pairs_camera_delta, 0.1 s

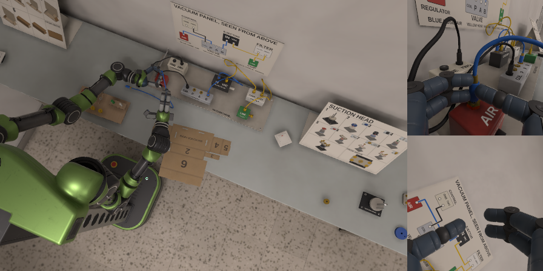R -158 -196 1189, 18 -93 -31, 10 33 -94, 22, tips 0 -20 129, 12 19 130, -12 19 130. L -217 -327 1474, 97 -24 9, 26 95 -19, 3, tips 0 8 125, 12 -11 130, -12 -12 130. Base. Camera 1438, 0 -23 -97

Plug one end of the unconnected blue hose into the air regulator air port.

R: position x=+0 y=+0 z=+1 grip=-1 thumb thumb_x=+0 thumb_y=+0 thumb_z=+0 index index_x=+0 index_y=+0 index_z=+0 middle middle_x=+0 middle_y=+0 middle_z=+0 | L: position x=-1 y=+1 z=+0 rotation rx=+2.5 ry=+2.4 rz=-0.5 grip=-3 thumb thumb_x=+0 thumb_y=-14 thumb_z=-10 index index_x=+0 index_y=+14 index_z=-9 middle middle_x=+0 middle_y=+15 middle_z=-9 | base forward=+0 left=+0 turn_left=+0.0
